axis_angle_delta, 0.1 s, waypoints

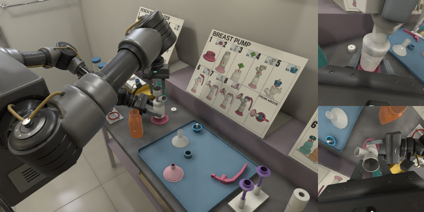R 603 -31 161, 0 0 -100, -58 81 0, 41. L 605 -35 50, 51 -78 -37, -84 -55 0, 51. Base. Camera -8 -644 710, 57 57 -59, 68 -73 -6

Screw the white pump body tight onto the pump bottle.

right position: 0.0 0.0 0.1; rotation: -0.02 0.04 1.00 0.9; gripper: 6.0
left position: 0.0 0.0 0.0; rotation: 0.29 0.15 0.95 1.0; gripper: 4.6
base: 0.0 0.0 0.0
